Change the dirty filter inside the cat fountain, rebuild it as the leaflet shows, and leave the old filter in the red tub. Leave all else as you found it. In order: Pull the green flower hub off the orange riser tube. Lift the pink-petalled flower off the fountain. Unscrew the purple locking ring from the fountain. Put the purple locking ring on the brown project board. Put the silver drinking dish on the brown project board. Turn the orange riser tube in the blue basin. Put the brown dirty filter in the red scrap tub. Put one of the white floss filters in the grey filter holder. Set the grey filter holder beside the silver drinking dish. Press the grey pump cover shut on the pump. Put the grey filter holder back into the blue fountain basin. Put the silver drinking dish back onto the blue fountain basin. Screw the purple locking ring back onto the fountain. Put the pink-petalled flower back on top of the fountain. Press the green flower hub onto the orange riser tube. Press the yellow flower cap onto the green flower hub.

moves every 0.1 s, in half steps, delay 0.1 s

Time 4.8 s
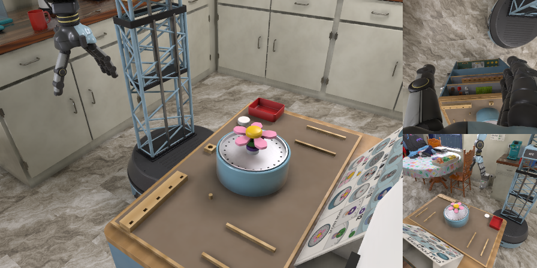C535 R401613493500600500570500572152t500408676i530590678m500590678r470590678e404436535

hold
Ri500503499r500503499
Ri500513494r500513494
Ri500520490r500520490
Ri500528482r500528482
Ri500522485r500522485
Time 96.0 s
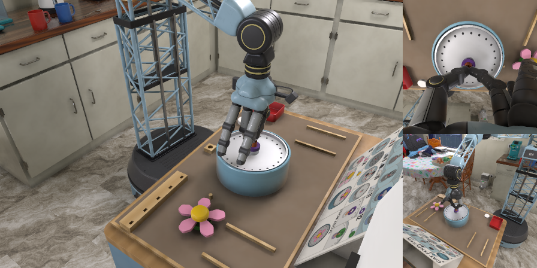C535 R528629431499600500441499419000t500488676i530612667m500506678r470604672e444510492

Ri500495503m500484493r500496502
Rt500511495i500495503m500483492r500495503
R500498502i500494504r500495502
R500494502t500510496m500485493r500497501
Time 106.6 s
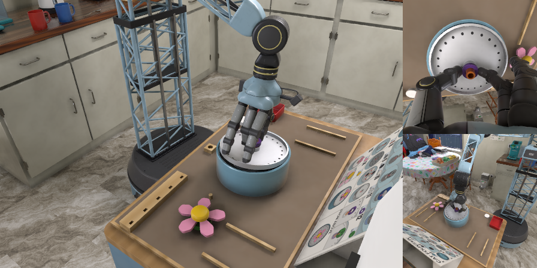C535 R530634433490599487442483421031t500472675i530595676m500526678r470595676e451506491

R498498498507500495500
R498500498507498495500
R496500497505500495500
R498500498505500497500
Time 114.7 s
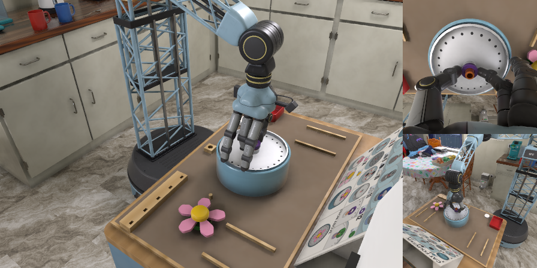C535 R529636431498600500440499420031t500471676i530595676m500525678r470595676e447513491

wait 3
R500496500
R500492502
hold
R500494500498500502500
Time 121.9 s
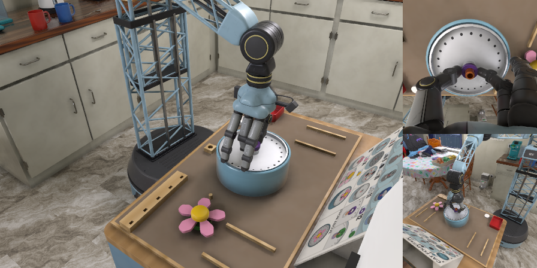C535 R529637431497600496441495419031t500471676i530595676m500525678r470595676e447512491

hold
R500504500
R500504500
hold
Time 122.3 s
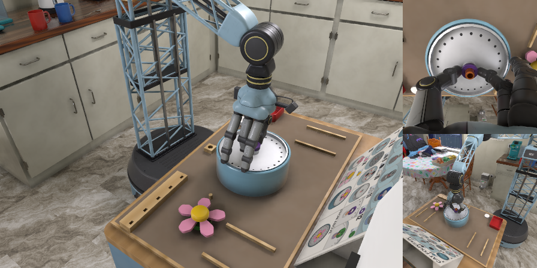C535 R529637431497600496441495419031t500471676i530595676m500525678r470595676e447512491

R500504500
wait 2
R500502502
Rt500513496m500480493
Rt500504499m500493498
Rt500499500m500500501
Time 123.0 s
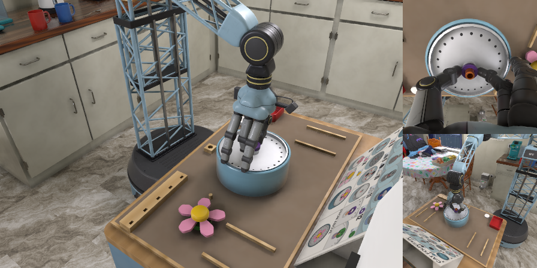C535 R529637431497600496441495419032t500471676i530595676m500526678r470595676e447512491

Rm500501500
Rt500499500
Rt500499500m500500499
Rt500497500m500502500
Rt500493500i500510495m500507500r500510495
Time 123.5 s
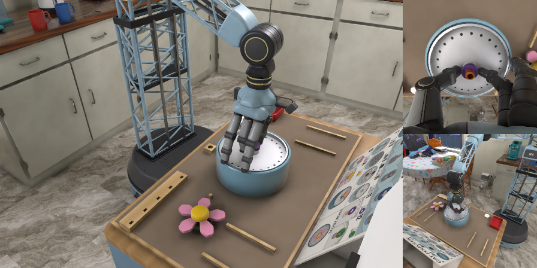C535 R529637431497600496441495419036t500469676i530595676m500528678r470595676e447513491

Rt500493500i500517491m500507500r500517491
Rt500496500i500522486m500505500r500521487
Rt500499500i500519487r500518487
Ri500511491r500513490
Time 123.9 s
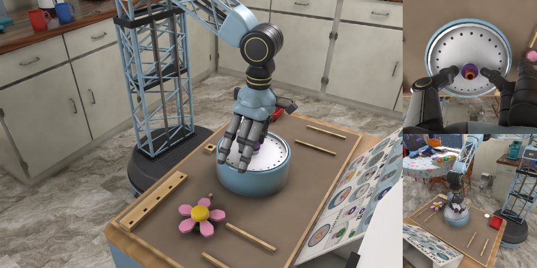C535 R529638431497600496441495419048t500463676i530616664m500534678r470615665e447513491

Ri500508493r500509493
hold
Ri500504497r500502498
hold
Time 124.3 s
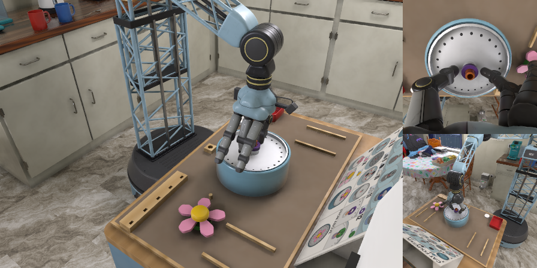C535 R529638431497600496441495419048t500463676i530624657m500534678r470623659e447513491

Rr500502498
Rr500503497
R500498500495500503500
R500494500493500505500
R502492500491500506500
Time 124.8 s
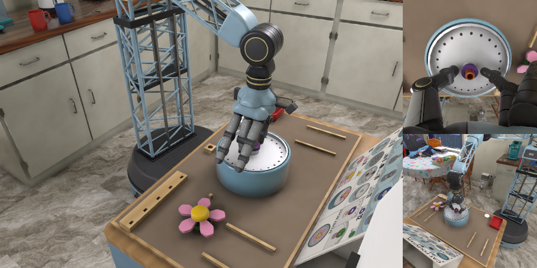C535 R529637431496600494441493419048t500463676i530625657m500534678r470622659e448511491

R504492501488500508500
R502492500486500510500
R502492502486500510500
R503492505486500512500
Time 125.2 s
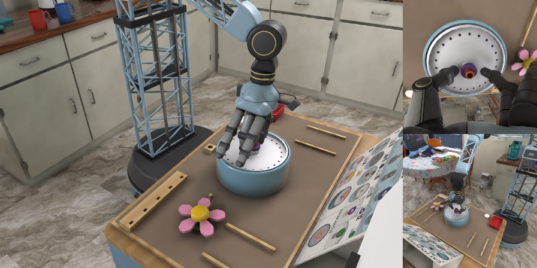C535 R529636431490599486442483420048t500463676i530625657m500534678r470622659e452506491

R503494505486500512500
R506494503484500511500
R503496505483500513500
R503494505483500513500
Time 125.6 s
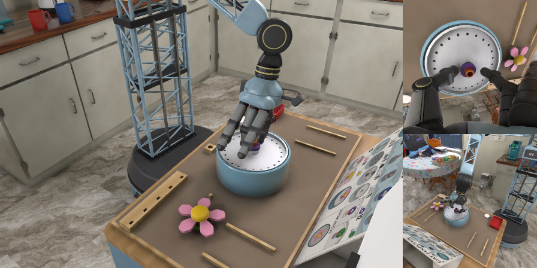C535 R530635432483596476444471423048t500463676i530625657m500534678r470622659e458501490

R503494505483500513500
R503496507486500512500
R501496504486500512500
R503496505486500510500
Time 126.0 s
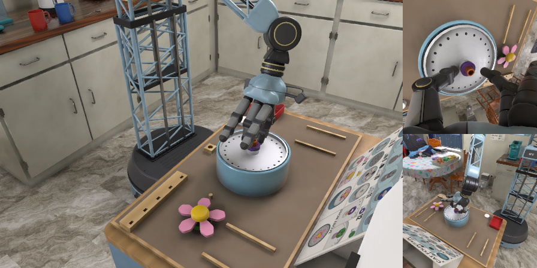C535 R530633432475591466446458427048t500463676i530625657m500534678r470622659e465498491

R503498505488500510500
R504498503488500508500
R504498503491500506500
hold
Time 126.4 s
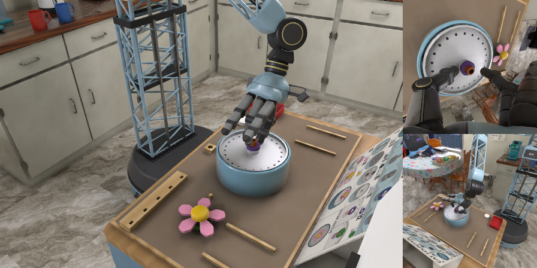C535 R530633433470586458449448431048t500463676i530625657m500534678r470622659e470497491

hold
hold
hold
hold
Rm500499500r500503498
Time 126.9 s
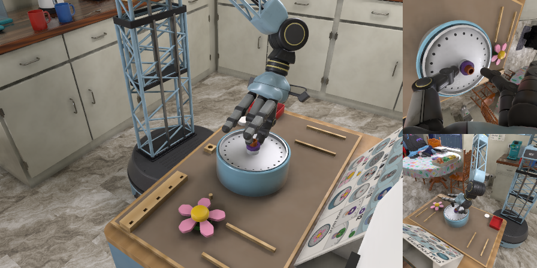C535 R531633433469585457450447432048t500463676i530625657m500534678r470622659e470497491

R500502502t500504499i500499501m500495499r500501499
R499504504t500501500i500500499m500499500r500502498
Rt500504500m500496500
R501502504t500504500i500501499m500496500
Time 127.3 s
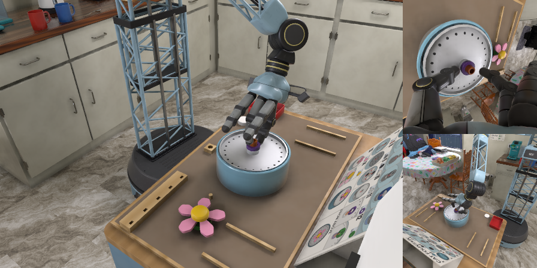C535 R530633433469585457450447432044t500465676i530622659m500532678r470624657e470497491

Rt500504500m500496500e496506499
Ri500503497m500496499r500499501
Rt500501500i500503497m500500501r500500499
R500500500t500501500m500498500r500499500
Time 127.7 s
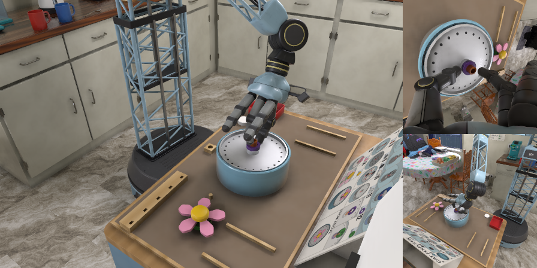C535 R531633434469585457450447432036t500469676i530621660m500528677r470624658e470498491

R500502502t500505499i500501499m500492498r500496504
Rt500502500i500504496m500498500r500501499
Rt500504501i500504496m500497501
Rt500500501m500500501
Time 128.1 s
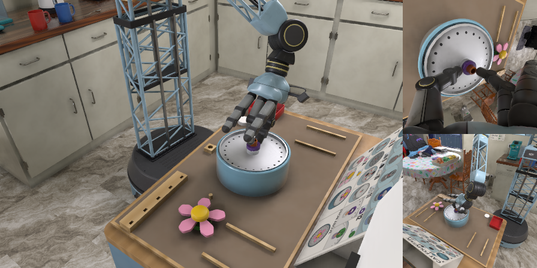C535 R531634434469585457450447432031t500471675i530620661m500525678r470621660e470498491

Rt500505499i500502498m500492498r500501499
Rt500509497i500498502m500485495r500498501
Rt500510496i500494505m500484494r500495504
Rt500511497i500493505m500484495r500493505
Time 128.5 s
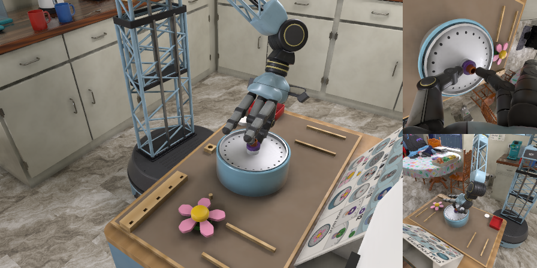C535 R531634434469585457450447432025t500473675i530617663m500522677r470615665e470498491

Rt500510497i500493505m500486496r500495503
Rt500506498m500492498r500499501
Rt500503499i500498501m500495499r500505496
Rt500500501i500513489m500499500r500518485
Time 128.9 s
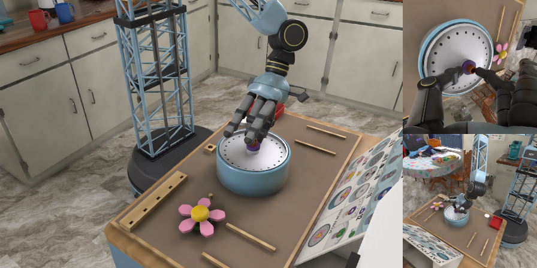C535 R531634434469585457450447432025t500474675i530611668m500522677r470607671e470498491

Rt500504499i500511492m500493498r500515488
Ri500507495r500512491
Ri500498501r500506495
Ri500497502r500503497
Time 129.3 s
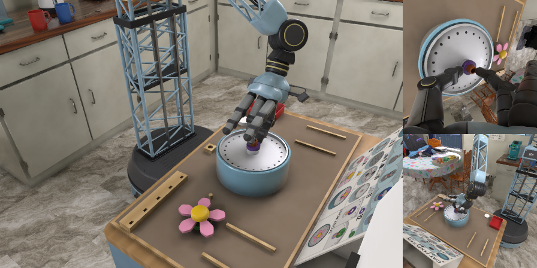C535 R531634434469585457450447432026t500474675i530620661m500523678r470618663e470498491

Ri500498502r500501499
Ri500498501
hold
Ri500499501
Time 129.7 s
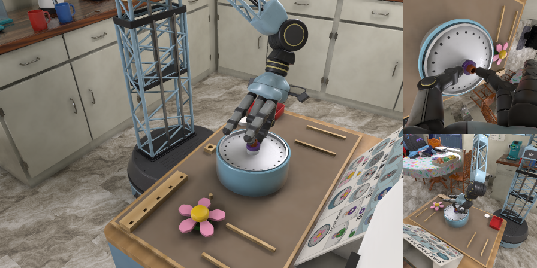C535 R531634434469585457450447432026t500474675i530616664m500523678r470616665e470498491

Ri500500501
Ri500499501
Ri500501499
Ri500503497
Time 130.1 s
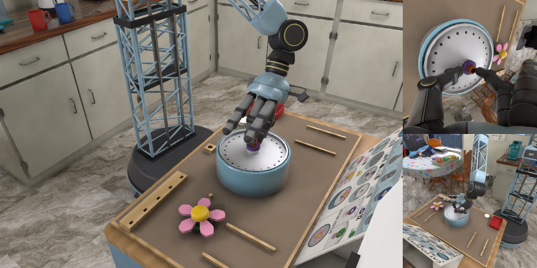C535 R531634434469585457450447432026t500474675i530613666m500523678r470616664e470498491

Ri500506495
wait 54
Rm500492498
hold
hold
hold
hold
hold
hold
hold
Ri500505496m500493498r500504497
Rt500502500i500502498m500496499r500502499
Rt500499500i500500501m500500501r500499500
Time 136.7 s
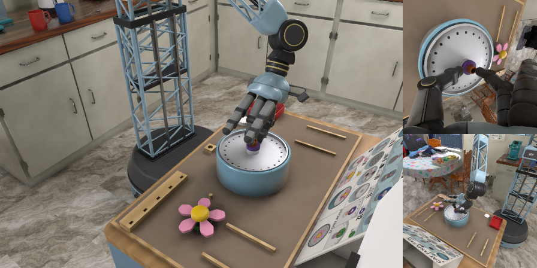C535 R531634434469585457450447432026t500474675i530616665m500523678r470618663e470498491

Ri500499500m500501500r500499501
Rt500499500i500501499r500499501
Rt500499500i500499501m500501499r500497502
Rt500498500i500498502m500501500r500499501
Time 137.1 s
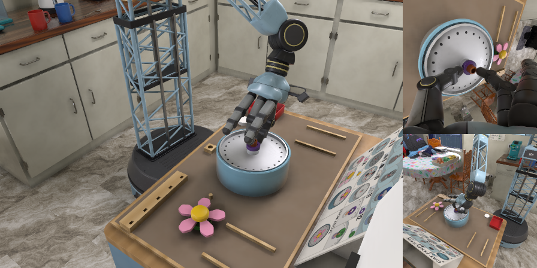C535 R531634434469585457450447432029t500473676i530615665m500525678r470616665e470498491

Rt500495500i500498502m500504500
Rt500495500i500501499m500505500r500501500
Rt500497500i500503498m500504500r500501499
Ri500508494r500505496
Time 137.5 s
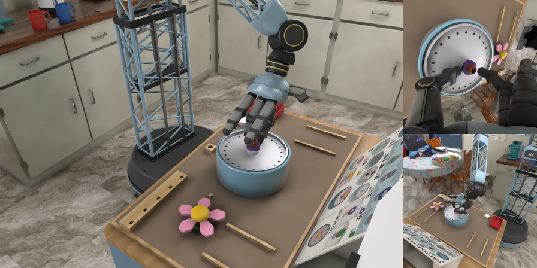C535 R531634434469585457450447432038t500468676i530613667m500529678r470615665e470498491

Ri500506495r500508494
Ri500506495r500507494
Ri500505496r500504496
Ri500505496r500503497
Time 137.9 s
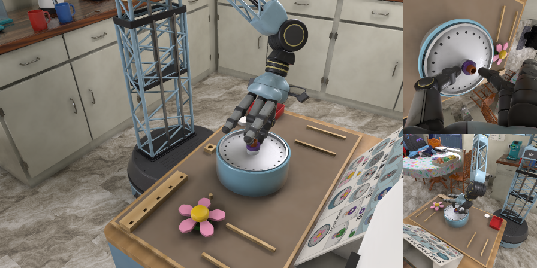C535 R531634434469585457450447432038t500468676i530618663m500530678r470621660e470498491

Ri500505496r500504496
Ri500504496
R500500498502500498500r500503497
R501502496505500497500i500504497
R499502494507500495500i500505496
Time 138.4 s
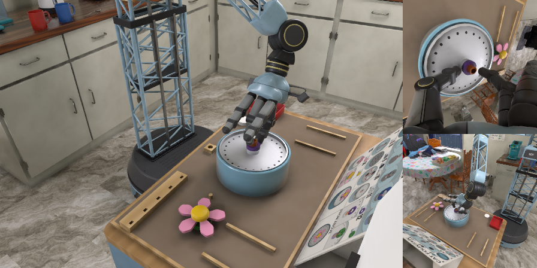C535 R531634434469585458449448431038t500468676i530621660m500530678r470620661e469498491

R499502496507500495500i500504497r500503497
R499500496507500495500i500501499r500503497
R501500496507500495500
R501500496505500495500r500503497
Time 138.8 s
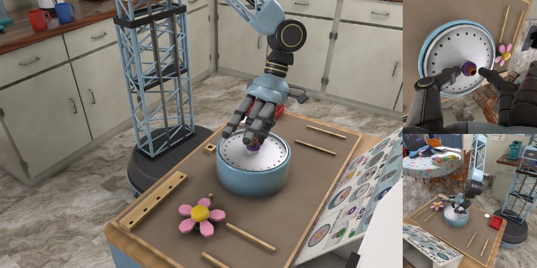C535 R531634433472588462448453429038t500468676i530625657m500530678r470618663e467499490

R500502498r500503497
R500502500502500498500
R500500500r500505496
hold
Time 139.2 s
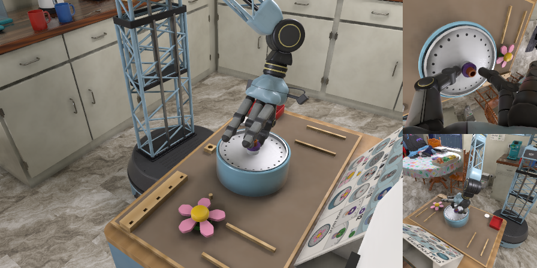C535 R531635432474590464447456428038t500468676i530625657m500530678r470615665e466500490

hold
R498500502r500505496
R495500503r500505496
hold
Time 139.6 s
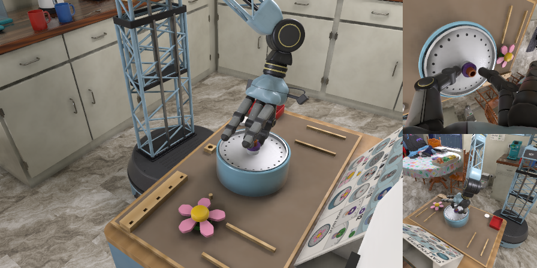C535 R531635433474590465447456428038t500468676i530625657m500530678r470621660e465499490

hold
hold
hold
hold
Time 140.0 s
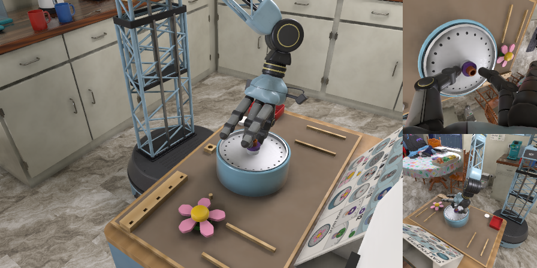C535 R530635433474590465447456428038t500469676i530625657m500529678r470625657e465499490

Rt500503500m500497500
Rt500505500m500495500
hold
Rt500505500m500496500
R498500500t500502499i500499501m500497499r500499501
Rt500505498i500496503m500492497r500496504
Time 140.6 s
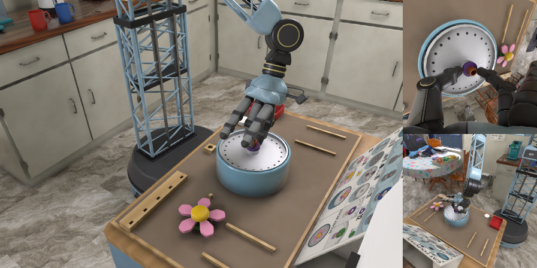C535 R530635433474590465447456428030t500472676i530625657m500526678r470625657e465499490

Rt500505498i500494505m500490497r500494505
Rt500508498i500493506m500489497
Rt500509498i500492506m500489497r500496503
Ri500493506m500488497r500499500
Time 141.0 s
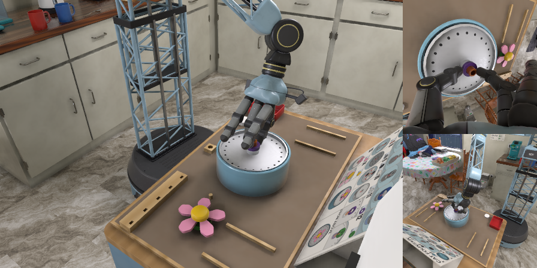C535 R530635433474590465447456428028t500473675i530617663m500524677r470615665e465499490

Rt500510497m500487496r500501499
Rt500511497i500495503m500485495
Rt500512497i500500499m500484495r500503498
Rt500513496i500501499m500483494r500502498
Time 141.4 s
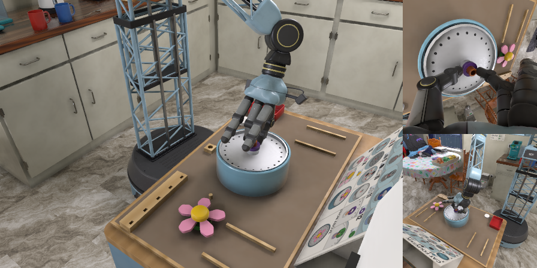C535 R530635433474590465447456428027t500473676i530611668m500523678r470612668e465499490

Ri500496502m500482494r500502499
Rt500514495i500492505m500481493
Rm500480492r500496503
Rt500515495i500492504m500479492
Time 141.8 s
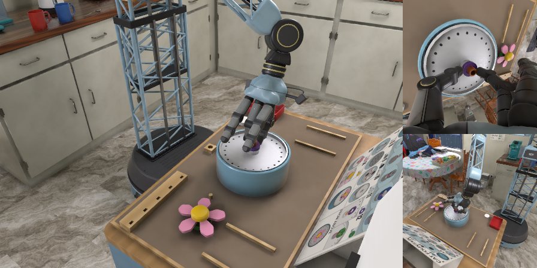C535 R530635433474590465447456427027t500473675i530606670m500523677r470613667e465499490

Rt500516495i500493504m500478492
Rt500516494i500493504m500477491
Ri500494503r500498501
Rr500498501
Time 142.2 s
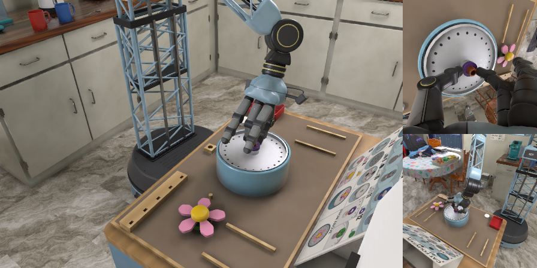C535 R530635433474590465447456427026t500474675i530598675m500523677r470609670e465499490

Ri500497501r500498501
Ri500498501r500496502
Rr500495503
Rr500495503
Rr500496502
hold
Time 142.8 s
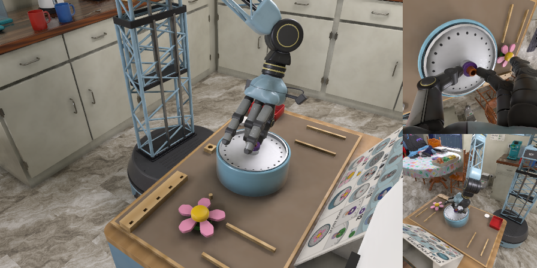C535 R530635433474590465447457427026t500474675i530595676m500523677r470602673e465499490

hold
Rr500497501
hold
Rr500497501
Rr500497501
Rr500497501
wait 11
Rm500476491
hold
hold
Rm500477491
Rt500516495
hold
hold
R500498500500500500500t500515495m500478491
R498498500502500498500
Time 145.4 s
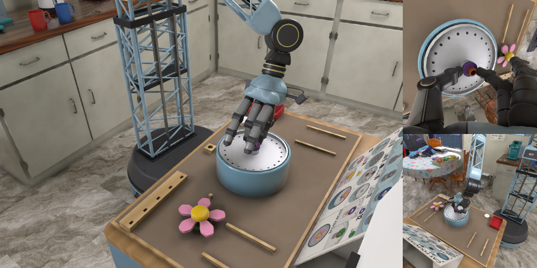C535 R530635433474590465447457427026t500474675i530595676m500523677r470594676e465499490

R498500498
R498500498502500498500
R500500500502500498500
R500500500505500497500t500516495
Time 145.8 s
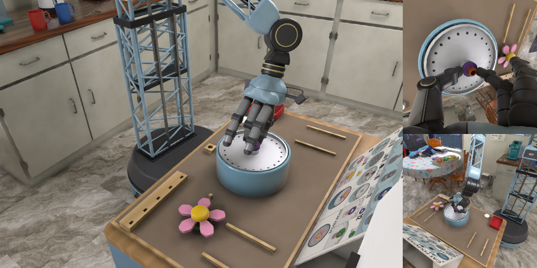C535 R530634433476591467446459426026t500474675i530595676m500523677r470594676e463499490

R500500500
R500500498503500496500
hold
Rm500478492
